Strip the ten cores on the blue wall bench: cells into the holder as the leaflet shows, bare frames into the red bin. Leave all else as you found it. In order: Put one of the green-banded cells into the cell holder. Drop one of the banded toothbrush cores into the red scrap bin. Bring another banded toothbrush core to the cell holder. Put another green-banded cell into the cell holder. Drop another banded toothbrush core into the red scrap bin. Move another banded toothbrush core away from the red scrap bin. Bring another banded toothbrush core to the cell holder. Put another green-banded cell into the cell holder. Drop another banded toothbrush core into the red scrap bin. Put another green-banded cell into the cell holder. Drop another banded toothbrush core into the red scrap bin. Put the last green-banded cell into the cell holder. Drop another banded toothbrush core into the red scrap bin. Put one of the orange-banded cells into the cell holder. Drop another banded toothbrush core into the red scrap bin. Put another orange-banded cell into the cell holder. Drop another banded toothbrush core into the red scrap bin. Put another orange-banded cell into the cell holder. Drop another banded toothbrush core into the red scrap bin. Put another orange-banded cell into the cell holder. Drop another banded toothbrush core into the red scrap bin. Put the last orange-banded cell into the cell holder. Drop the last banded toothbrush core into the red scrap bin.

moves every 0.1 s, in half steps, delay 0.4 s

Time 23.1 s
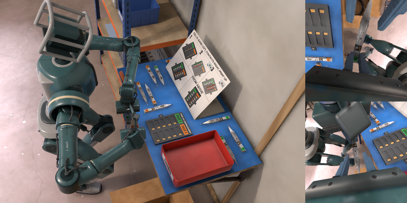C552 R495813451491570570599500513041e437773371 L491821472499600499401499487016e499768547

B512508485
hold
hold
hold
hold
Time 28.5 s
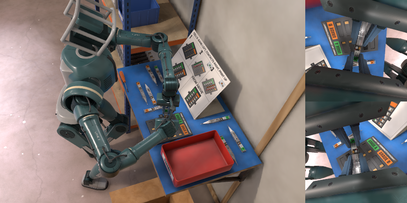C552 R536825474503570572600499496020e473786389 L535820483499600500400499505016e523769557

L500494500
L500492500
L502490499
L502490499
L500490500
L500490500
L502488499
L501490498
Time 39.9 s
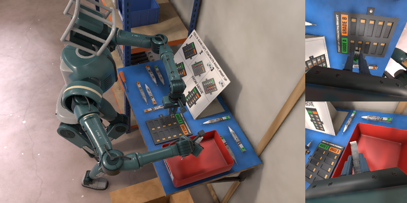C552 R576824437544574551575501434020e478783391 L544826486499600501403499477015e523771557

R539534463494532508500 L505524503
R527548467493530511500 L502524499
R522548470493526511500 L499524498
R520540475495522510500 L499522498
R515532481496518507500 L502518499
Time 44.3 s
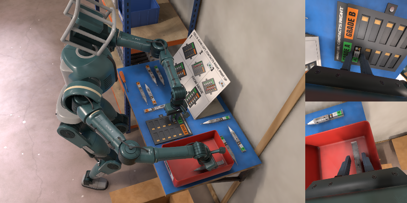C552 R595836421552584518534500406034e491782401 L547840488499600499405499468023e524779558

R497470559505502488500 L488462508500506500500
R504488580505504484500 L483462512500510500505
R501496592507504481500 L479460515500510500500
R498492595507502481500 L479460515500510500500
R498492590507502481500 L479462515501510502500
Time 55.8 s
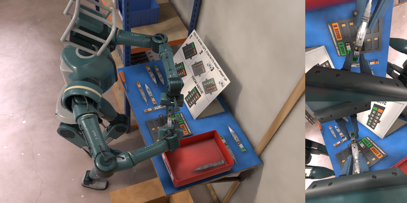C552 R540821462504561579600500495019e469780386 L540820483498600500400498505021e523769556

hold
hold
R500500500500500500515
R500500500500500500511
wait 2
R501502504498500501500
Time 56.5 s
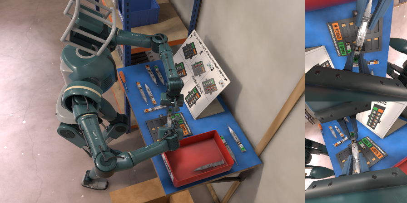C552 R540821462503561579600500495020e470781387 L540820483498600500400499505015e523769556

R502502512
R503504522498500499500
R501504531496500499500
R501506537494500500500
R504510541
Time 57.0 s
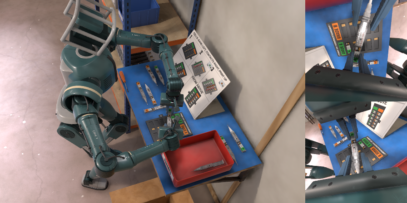C552 R540821463503561579600500495030e470780387 L540820483498600500400498505015e523769556

R502512541496500499500
R500510540496500499500
R498504534496502501500 L500500500
R499504523496502501500
R500504513
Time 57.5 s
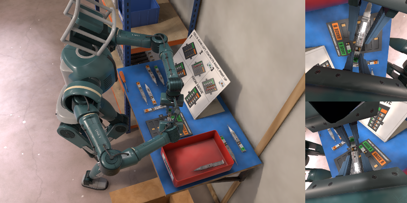C552 R541823473504564576600500496030e476781390 L540820483498600500400498505015e523769556

R502502506
hold
hold
hold
R500500500500500500470
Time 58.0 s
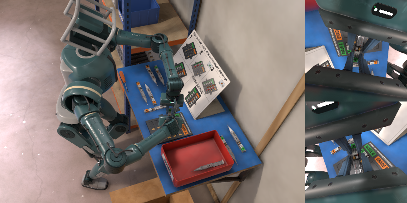C552 R541824479504567575600500495030e479781391 L540820483498600500400498505015e523769556

hold
hold
hold
hold
hold
hold
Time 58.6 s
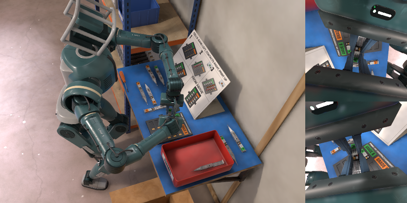C552 R541824479504567575600500495020e479781392 L540820483498600500400499505015e523769556

hold
L500498500
L500496500
L500494500
L500490500
L500488500
L499486498
L499486498
L499482498
L499488502
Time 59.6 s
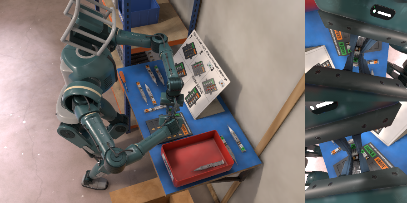C552 R541823479504566575600500495020e479781392 L540819484499600500400499505015e523769556

L499492502
L498494501
L500494500
L499496498
hold
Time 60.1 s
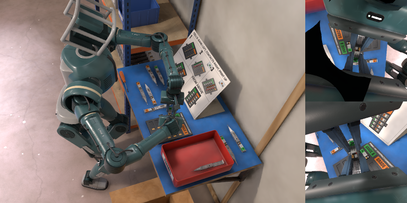C552 R541824479504566575600500495020e479781392 L540816484498600499400499505015e523767556

hold
hold
R497500484 L500498500
R496498466 L500496500
R498496446500502500500 L502494499
R503496434500504500500 L502494499
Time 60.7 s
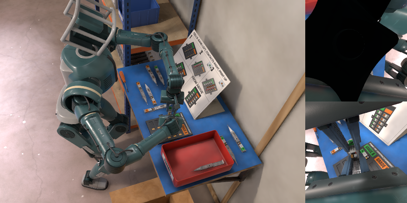C552 R541824479504566575600500495020e479781392 L540815483498600499400498505015e523767556

R506496431500506500500 L500498500500498500500
R513498433500512500500 L499502502500496500500
R532502448498520501500 L499510502500492500500
R551504461496528501500 L501518502500486500500
R558502472496532501500 L501520502500486500500
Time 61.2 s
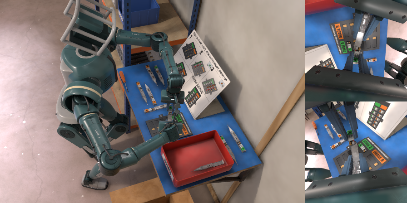C552 R541823467506566575600500493020e471781387 L540814483498600499400498505015e523766556

R560500471498532501500e509490503 L499518502500486500500
R559500467498532501500 L499518502500486500500
R558500465498532501500 L501520502500486500500
R557502466498532501500 L502522501500486500500
R556500464496532501500 L502520501500486500500
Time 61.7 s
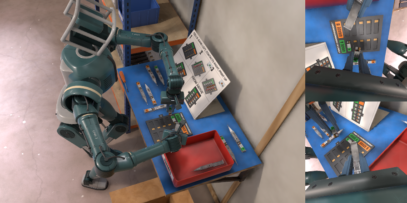C552 R550824455519568571596500473020e470780387 L540817484499600499400498496015e523768556

R555498462496532501500 L502520501500484500500
R556498464498532501500 L501520502500486500500
R557500466498532501500 L501518502500486500500
R557498466496534501500 L501518504500486500500
R554500465496534501500 L501520504500486500500
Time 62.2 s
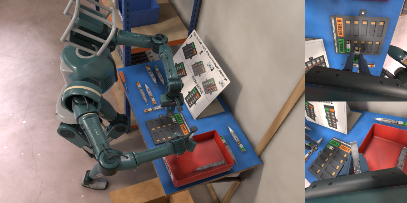C552 R566824446538569561585501447020e473779388 L540822484499600499401499483015e523771557

R554504465498532501500 L501522502500486500500e501504502
R544526474499532502500 L500526500
R535548485497532503500 L498528501498496501500
R527562494497530503500 L498530501
R526560496499528502500e527500521 L499526502
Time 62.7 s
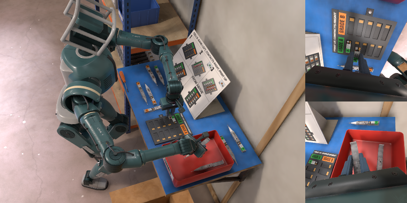C552 R582824435555571544562500422020e480777392 L540828485499600499405498469015e524774557

R520546496499522502500e522500518 L499520502
R513528496498516501500 L500514500
R506516498 L500510500
R502504499500504500500
R500500500
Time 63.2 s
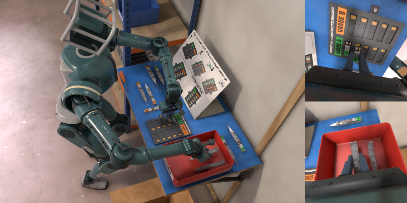C552 R590836432562573528541500409020e486777396 L540835485498600498406498466015e524777558

hold
R500500500500500500514
R500500500500500500510 L500500500502502499500
L499504498
L499508498
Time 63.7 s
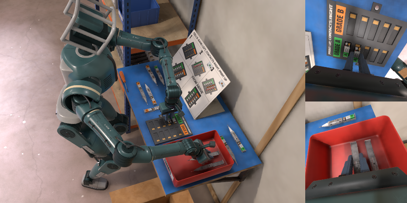C552 R592840432564574523534500406020e488778398 L540837485499600498406498466015e524778558

L499510498
L500510500
L500508500
L500508500
L500508500
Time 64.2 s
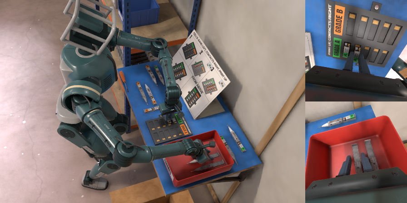C552 R592840432564574523534500406030e488778398 L540838485499600499406498467015e523778557

L499506498
L499504498
L499506498
hold
L500504500
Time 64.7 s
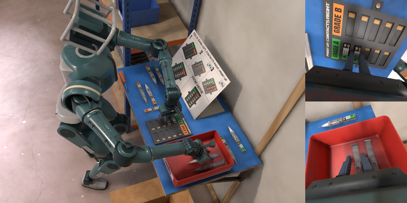C552 R592840432564574523534500406030e488778398 L540840485499600499406499467015e523779557

L500504500
L500500500
hold
hold
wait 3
L500500500500500500514
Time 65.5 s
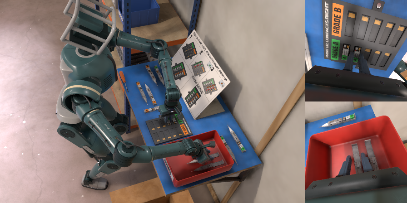C552 R592840432564574523534500406030e488778398 L540841485499600499406499467015e523780557

L500500500500500500505
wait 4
R496484499 L500492500
R493466498 L500484500
R489446497 L501474502
R484434495 L501468502
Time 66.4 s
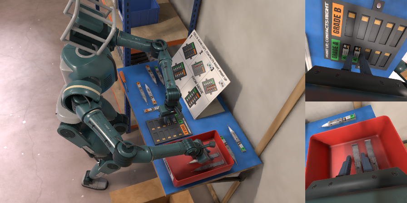C552 R592840432564574523534500406030e488778398 L540841485499600499406499467020e523780557

R481422493 L500462500
R480420489501502502500 L496460499500502500500
R481448485500514506500 L487466500500504500500
R484480482501524510500 L478472496500506500505
R487496477502530512500 L473476494500508500500
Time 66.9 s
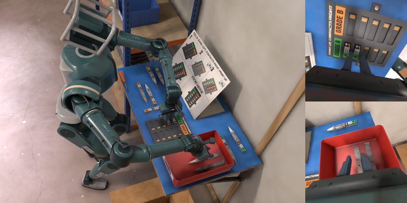C552 R589827431564574523534500406030e483772394 L540835485499600499406499467020e524776557

R488498474502532514500 L472476492500508500500
R489496476502532512500 L474474491500508500497
R487496479500530513500e506480506 L474474491500508500500
R487496477500530515500 L472478492500506500500
R487496477500532515500 L473480494500506500500
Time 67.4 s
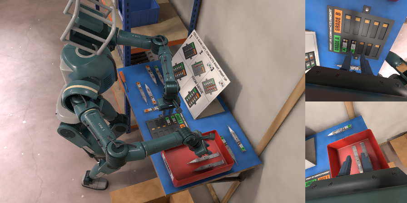C552 R584818426561578512516502401030e481767393 L535827484499600499404499471025e524773558

R487500477502532512500 L475478493500508500500e498482494
R487498477502530512500 L473476494500508500500e498480494
R485496477502530514500 L471476494500508500500
R485496479500530515500 L471476494500508500503
R485500477500532513500 L472476496501508502500
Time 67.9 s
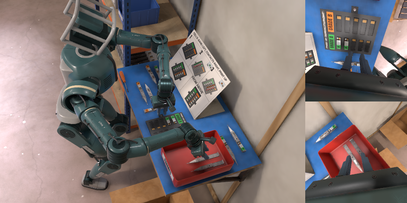C552 R581817420552585496487503401030e483763394 L528820482499600499402499478022e523769556

R485500477502532512500 L471476494501506502500
R483498478504530511500 L473480494500506500500
R483498478505530511500 L474484491500506500500
R483500478507532508500 L474490489500506500500
R483504478511532507500 L473492487500506500504
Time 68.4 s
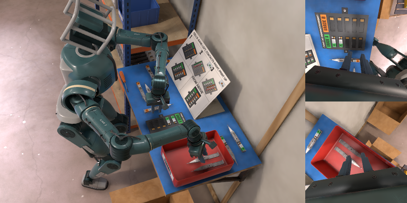C552 R576816413539591484458502409030e486761397 L521814480499600499401499485025e523766554

R483504480511530507500 L475492487
R483502480510530505503 L474492485500504500500
R484502482510532505500 L474492483500506500497
R485504479510532505496 L474492485500506500500
R483504480511530507500 L476492484500504500500
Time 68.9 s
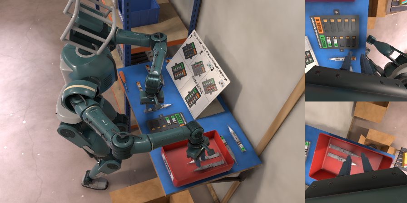C552 R571816408526595481434503425030e486761397 L513810478499600499400499490029e522764551

R483504480511530507495 L477492486500504500500
R484504482510532505500 L477492486500506500500
R484502482510532505500 L474492485500506500500
R484500482511530507500 L474490485500504500500
R484500482511530507500 L474490485500504500504
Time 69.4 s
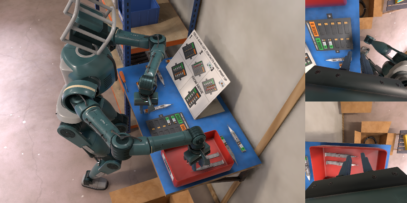C552 R567817403515598484415505447027e486762397 L507808473499600499400499495026e520763546

R486500481510532505500 L474492485498506501500e490490482
R485500479510532505500e498498499 L474494485e490490482
R486498481510530505500 L476494484501504502497
R486498483510526505503 L479494486501504502500
R488502487507520504500 L482496489500504500500
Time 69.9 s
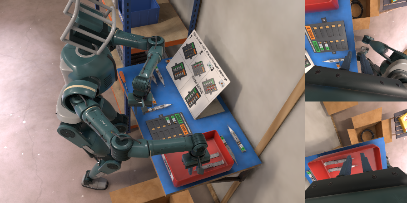C552 R563818398506599491403503475027e485763396 L500806469499600499400499499030e518761541

R491502490505516503500 L487496491
R494500495502508501496 L493498496500502500500
hold
hold
hold
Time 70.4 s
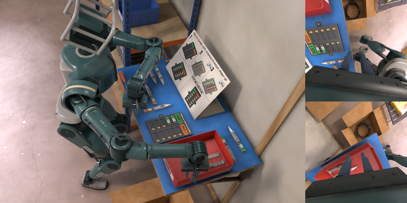C552 R559818394501600498400500499030e485763396 L494804466499600499400499503027e516760537

hold
B501500504
B504501516
B507502532
B511503548
B514504560
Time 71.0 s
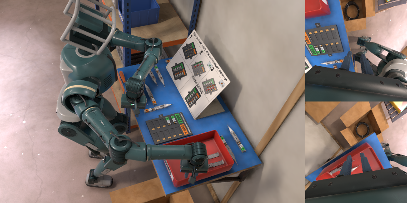C552 R559817394500600499400500500026e485763396 L494804466498600499400498503027e516760537

B515504567
B515505569
B515505566
B513504559
B510503547
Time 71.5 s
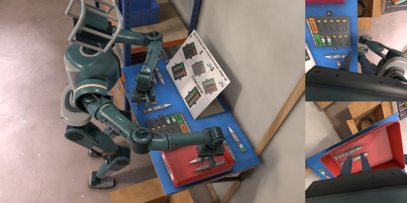C552 R582818417500600499401500485026e504763405 L506804477499600499401498488027e516760549

B507502532
B504501515
hold
hold
hold
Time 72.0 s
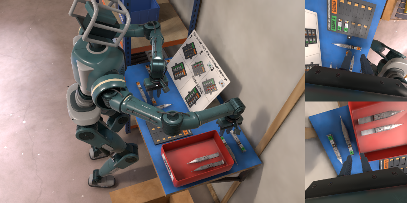C552 R607817455500600499407500463026e537763429 L520804497499600498406498466027e513760571

hold
hold
hold
R500500500500500500503
R502504499
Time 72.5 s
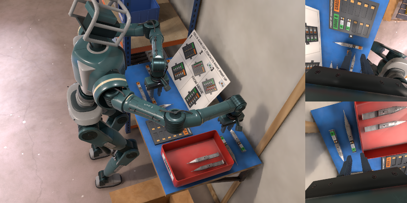C552 R607818456500600499407500463026e538763429 L520804498499600498406498466027e513760572

R504508501500500500496
R506510500
R506510500500500500495
R506510500
R507510502500498500500
R507510502
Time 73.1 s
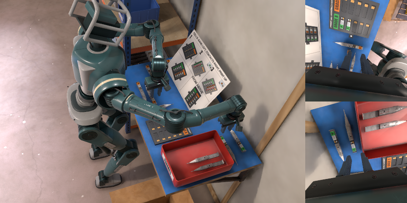C552 R608819456500600499407500463025e538763430 L520804498499600498406498466027e513760572

R506510500
R504510501
R504510501
R506510500
R506510500
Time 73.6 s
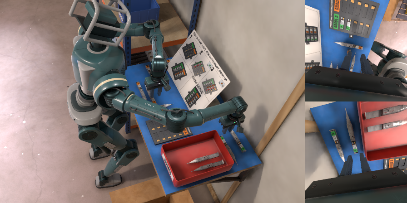C552 R610821456500600499408500462023e539764432 L520804498499600498406498466027e513760572

R504510501
R500510500
R499510498
R499510498
R498510501
